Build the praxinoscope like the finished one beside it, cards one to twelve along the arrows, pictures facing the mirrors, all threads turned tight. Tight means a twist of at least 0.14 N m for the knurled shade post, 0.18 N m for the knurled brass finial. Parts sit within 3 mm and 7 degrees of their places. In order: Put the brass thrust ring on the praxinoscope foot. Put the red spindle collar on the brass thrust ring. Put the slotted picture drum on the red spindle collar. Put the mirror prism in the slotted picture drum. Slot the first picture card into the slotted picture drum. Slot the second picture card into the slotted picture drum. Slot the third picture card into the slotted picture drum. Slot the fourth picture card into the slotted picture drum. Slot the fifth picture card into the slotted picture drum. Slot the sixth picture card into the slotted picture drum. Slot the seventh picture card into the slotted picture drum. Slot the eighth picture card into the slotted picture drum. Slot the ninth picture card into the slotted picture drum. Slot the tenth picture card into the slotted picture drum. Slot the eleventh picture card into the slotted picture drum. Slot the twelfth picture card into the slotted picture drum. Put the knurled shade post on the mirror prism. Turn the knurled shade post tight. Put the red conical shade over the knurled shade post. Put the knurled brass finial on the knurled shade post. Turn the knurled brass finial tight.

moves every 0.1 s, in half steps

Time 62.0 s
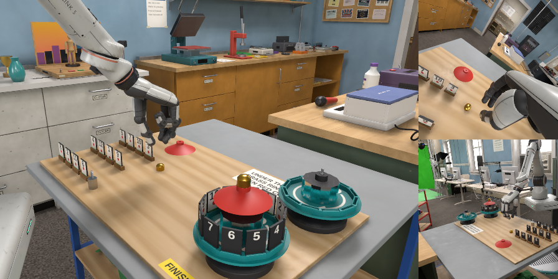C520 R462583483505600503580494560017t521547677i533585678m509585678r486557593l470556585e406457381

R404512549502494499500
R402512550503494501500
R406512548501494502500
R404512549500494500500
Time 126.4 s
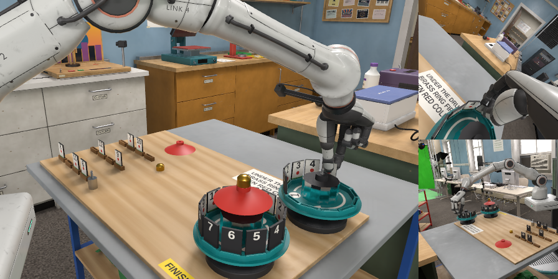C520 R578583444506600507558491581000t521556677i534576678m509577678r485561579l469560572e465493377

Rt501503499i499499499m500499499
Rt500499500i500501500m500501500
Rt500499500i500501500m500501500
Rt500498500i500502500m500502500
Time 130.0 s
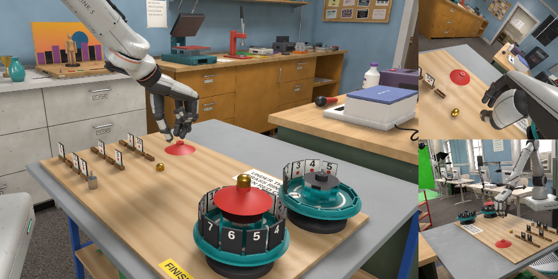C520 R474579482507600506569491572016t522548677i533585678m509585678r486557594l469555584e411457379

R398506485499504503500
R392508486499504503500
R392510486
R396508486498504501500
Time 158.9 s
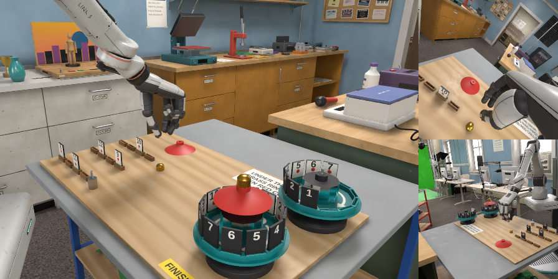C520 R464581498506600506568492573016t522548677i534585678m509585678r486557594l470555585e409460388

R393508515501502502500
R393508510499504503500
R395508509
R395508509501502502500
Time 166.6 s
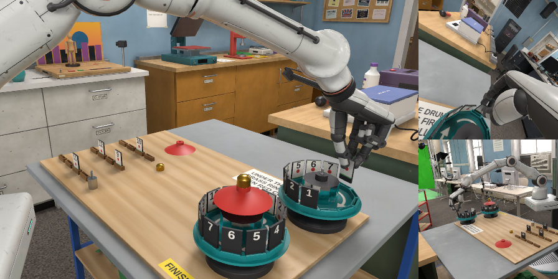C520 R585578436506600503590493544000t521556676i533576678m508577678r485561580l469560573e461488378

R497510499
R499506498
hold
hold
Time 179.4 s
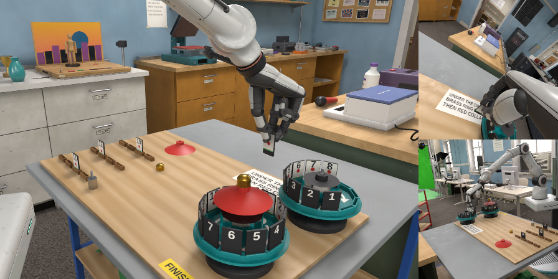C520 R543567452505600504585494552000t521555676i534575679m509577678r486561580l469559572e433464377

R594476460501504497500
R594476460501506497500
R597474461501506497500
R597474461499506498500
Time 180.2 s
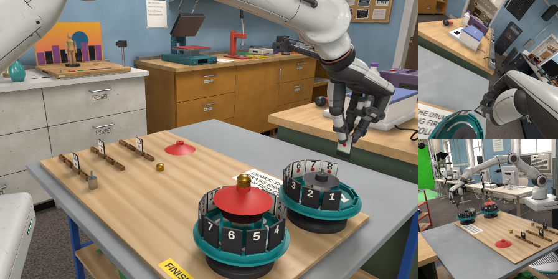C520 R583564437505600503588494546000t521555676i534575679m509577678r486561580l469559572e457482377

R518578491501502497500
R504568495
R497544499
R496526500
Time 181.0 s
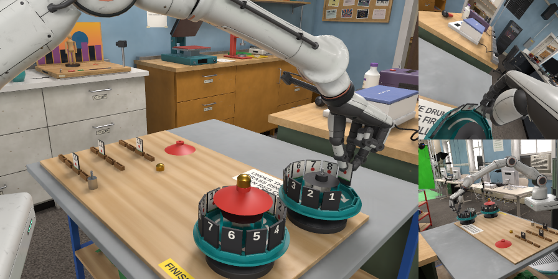C520 R585580436506600503589493546000t521555676i534575679m509577678r486561580l469559572e461488378

hold
hold
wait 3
R496496497
hold
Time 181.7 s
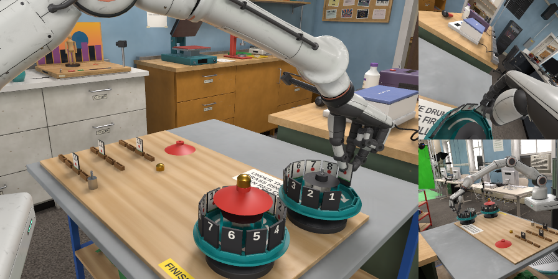C520 R585580436506600503589493546000t521555676i534575679m509577678r486561580l469559572e461488378

hold
hold
R499500498502508499500
R499500498504514498500
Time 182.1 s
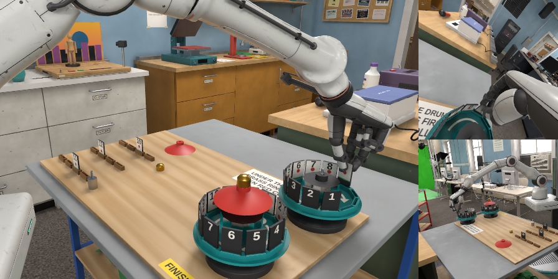C520 R584580436507600504590492542000t521555676i534575679m509577678r486561580l469559572e461487378

R497502499504512498500
R499504498
R499512498
R498516501500498500500
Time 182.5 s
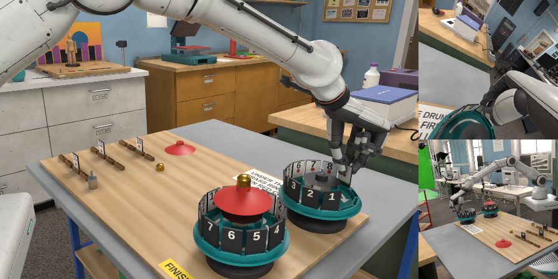C520 R585582436507600505592491539000t521555676i534575679m509577678r486561580l469559572e461487378

R492512506500486500500
R489502513500474500500
R486498516502468499500
R484498517502466499500
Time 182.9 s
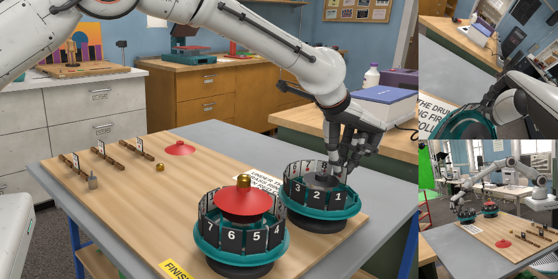C520 R582584440507600506583491556000t521555676i534575679m509577678r486561580l469559572e462489378

R483498515501464502500
R483496515501464502500
R482496514503466501500
R481496512503468501500
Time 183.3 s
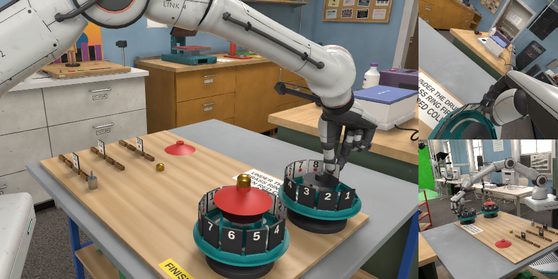C520 R579583443505600507565491575000t521555676i534575679m509577678r486561580l469559572e464491377

R489496505503480501500
hold
R496498497
hold
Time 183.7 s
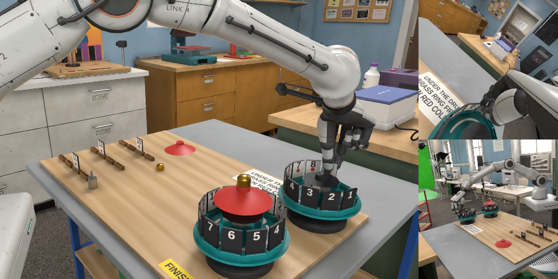C520 R578583444504600508561491579000t521555676i534575679m509577677r486561580l469559572e465493376

Rt504511497m499496499
hold
Rt503508498i499495498m500497499
Rt501503499i500498499m500499499
Rt500499500i500501500m500500499
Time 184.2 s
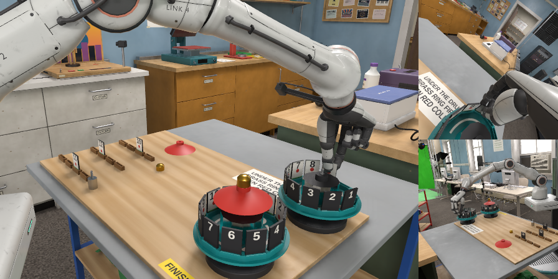C520 R578583444504600508561491579000t522555677i534575679m509577678r486561580l469559572e465493376

Rt500499500m500501500
Rt500498500i499502500m500502500
Rt500498500i500503500m500503500
Rt500495500i500507500m500506500r500499502l500499502
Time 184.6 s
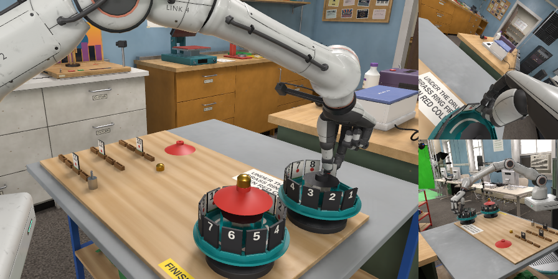C520 R578583444504600508561491579005t521552677i534578679m509580678r486561580l469559572e465493376

Rt500495500i500508500r500500505
Rr500499506l501497507
Rr500499504l501499504
Rr500496506l501498507
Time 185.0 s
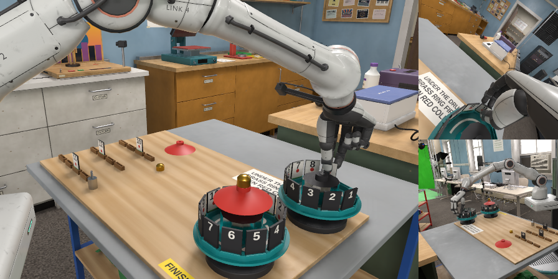C520 R578583444504600508561491579016t521548677i534585679m509585678r486560586l469557578e465493376

Rr500497505l501499506
Rr500498505l501499505
Rr500500503
R499492498r500500503
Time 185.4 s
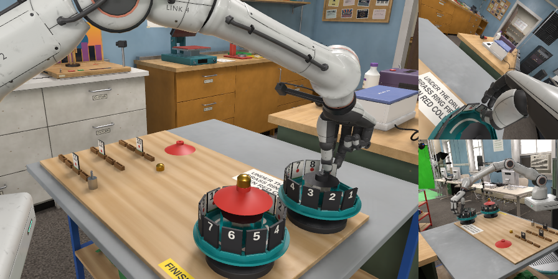C520 R578583444504600508561491579016t521548677i534586679m509585678r486557592l470555584e465493376

R499464498
R492436502
R464438518500502500500
R433462537
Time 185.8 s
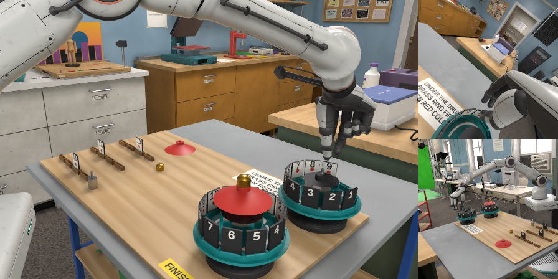C520 R575573445504600509562491578016t521548677i534586679m509585678r486557594l470556584e462487376

R413488549498504501500
R406504553
R400512556500502500500
R405510551499504498500
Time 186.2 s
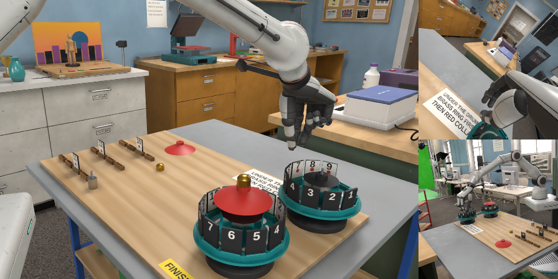C520 R555573457505600508564491577016t521548677i534586679m509585678r486557594l470556584e449476379

R404510554498504501500
R404510554
R402510555499502503500
R403510552500504500500
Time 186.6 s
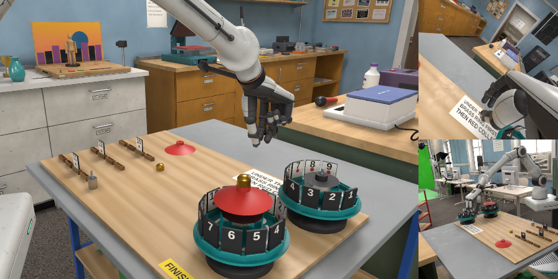C520 R534576470505600507566491575016t521548677i534586679m509585678r486557594l470556584e438469383

R406510553500504500500
R408510552
R411508550500502500500
R412508547
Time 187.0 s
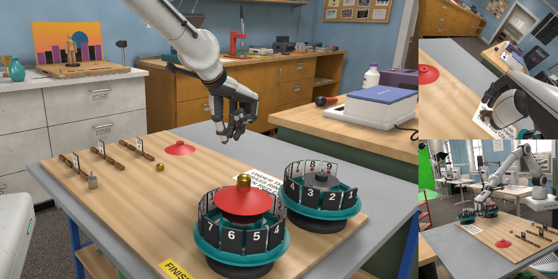C520 R514579481506600507568491573016t521548677i534586679m509585678r486557594l470556584e429465386

R416506546501504502500
R417508545499504503500
R417510545
R415508548500504500500
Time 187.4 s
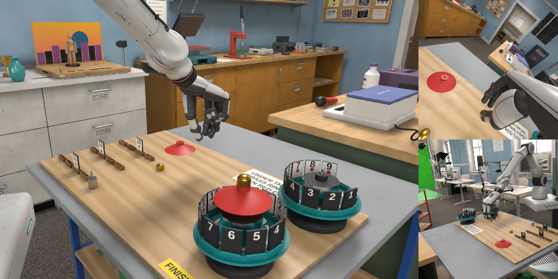C520 R496581492505600506569492572016t521548677i534586679m509585678r486557594l470556584e422464389

R409510551
R405510551500504500500
R405510551500504500500
R404510554501504502500
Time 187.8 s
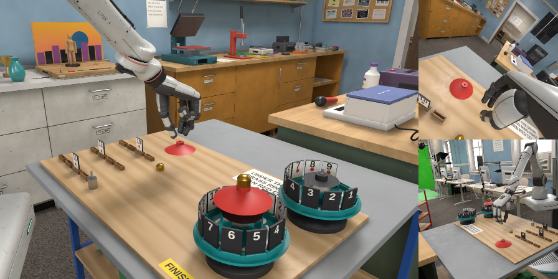C520 R476583504506600506572491569016t521548677i534586679m509585678r486557594l470556584e415465395

R406512553501504502500
R407512550
R406510553500502500500
R406512553500504500500
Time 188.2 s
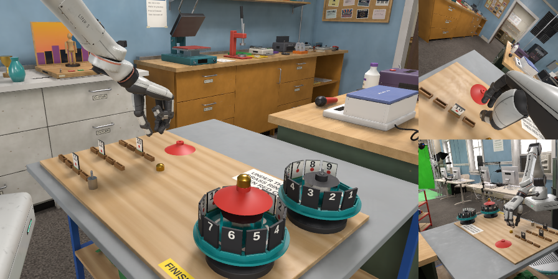C520 R455586516506600506573492567016t521548677i534586679m509585678r486557594l470556584e408468402

R418518547
R452536525
R481548507501500502500
R497538499
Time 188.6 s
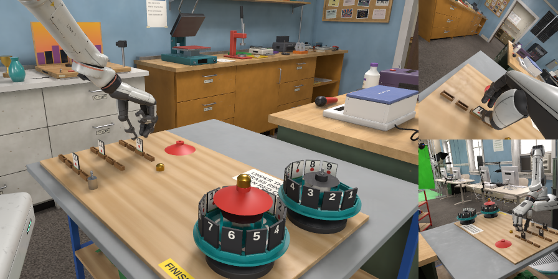C520 R443594523506600505575492566016t521548677i534586679m509585678r486557594l470556584e404473410

R501522497
R501512497500500500500
R501506497
hold
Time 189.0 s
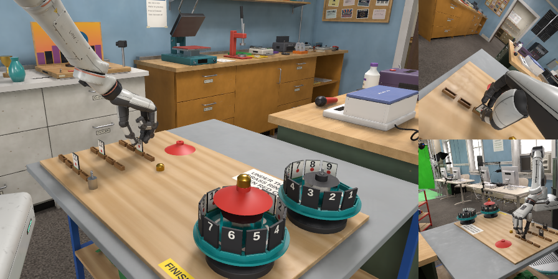C520 R443598523506600505575492566016t521548677i534586679m509585678r486557594l470556584e404475411

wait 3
R501498497
hold
hold
Rt500502500i500497500m500499500
Rt500506500i500493500m500495500
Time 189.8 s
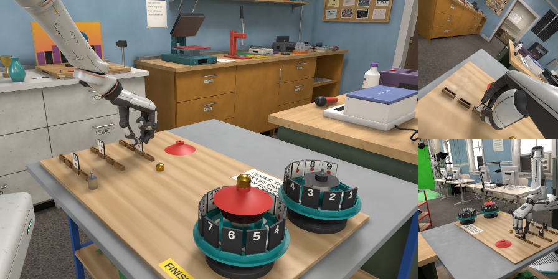C520 R443598522506600505575492566016t521548677i534585679m509585678r486557594l470556584e404475411

Ri500493499m500495500
Rt500505500i500492499m500494500
Rt500505500i500494500m500495500
Rt500505500m500494500
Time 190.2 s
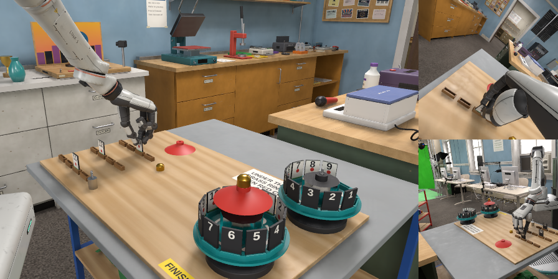C520 R443598522506600505575492566002t521554677i534577679m509578678r486557594l470556584e404475411

Rt500503499i499499499m500499499
Rt501507497i498497498m499499498r500501497l500500498
Rt501510495i498496497m499497497r500500496l501500496
R501484497t501510497i499495498r500500496l501501496
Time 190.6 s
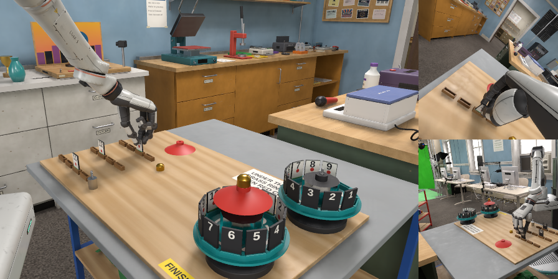C520 R443598522506600505575492566000t521555676i533576678m509577677r486557591l470556582e404475411

R503466496i499494498m500496498r500500496l501501496
R525460483500502500500r500500496l501501496
R556470464r500501496
R578476451500504500500r500501496l500501497
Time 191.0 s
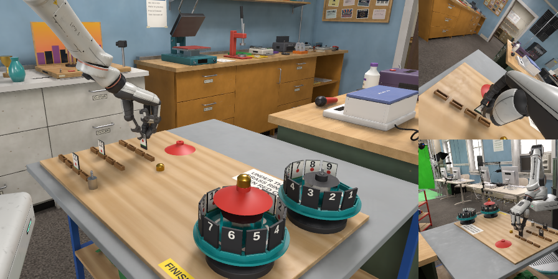C520 R449591519506600505575492565000t521556677i534576678m509577677r486557586l470557577e406471406

R586478444500506500500r499501496l500501497
R590476443500506500500
R588476444500504500500r499501497l500501497
R590476443500504500500
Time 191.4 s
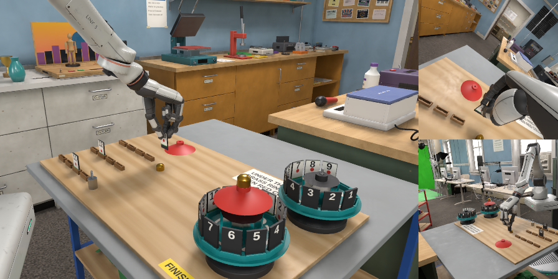C520 R469586507506600505578492563000t521556677i534576678m509577677r486558582l470558574e412467399

R590476443500506500500
R588476444499506498500r500502499l500501499
R590474443499506498500
R588476444500506500500
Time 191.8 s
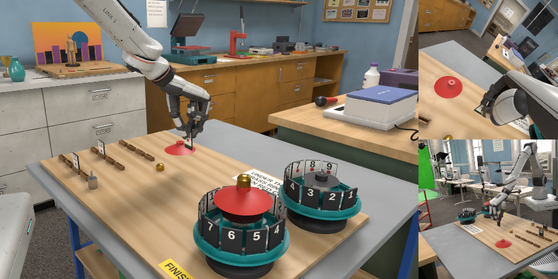C520 R489581495506600505580492559000t521556677i534576678m509577677r486560580l469560572e418464392

R589476445500504500500m500496499r500502499
R588474444499504498500
R588474444499506498500
R590474443499506498500
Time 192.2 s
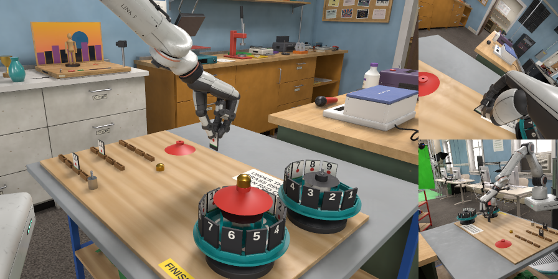C520 R508577483506600505582492557000t521556677i534576678m509577678r486561579l469560572e423464387

R591474442499506498500
R590474443500506500500
R591474442
R588476444499504498500
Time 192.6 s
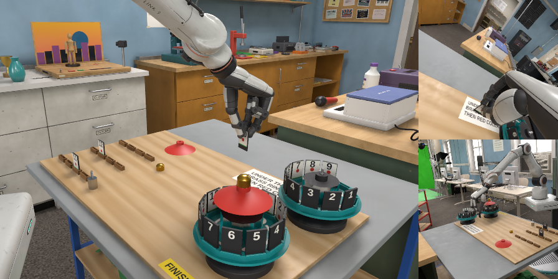C520 R529572470505600504584493554000t521556677i534576678m509577678r486561579l469560572e430465384

R591476440499506498500
R591474440501506497500
R590476443501506497500
R590474443499506498500
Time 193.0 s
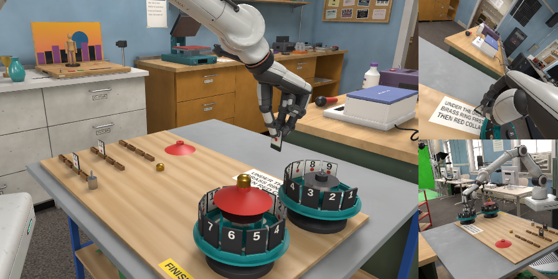C520 R549567458506600504586493550000t521556677i534576678m509577678r486561579l469560572e438469381

R588476444499504498500
R591474440499504498500
R591476440499506498500
R590478443501506497500
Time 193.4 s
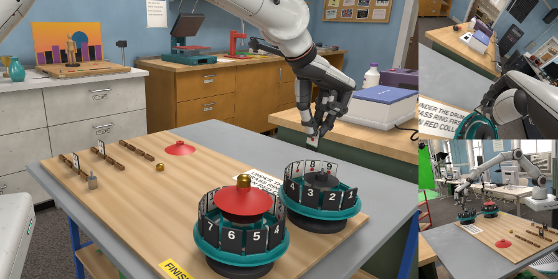C520 R569562446506600503588494547000t521556677i534576678m509577678r486561579l469560572e449475379

R588486444501506497500
R570520453501506497500
R544562471
R519580488499502498500
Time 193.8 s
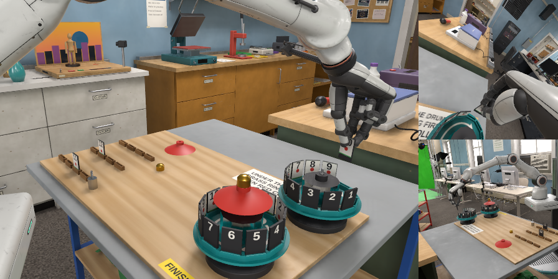C520 R584567436506600503589493545000t521556677i534576678m509577678r486561579l469560572e459484377

R504568495
R497546499501502497500
R496528500
R497514499
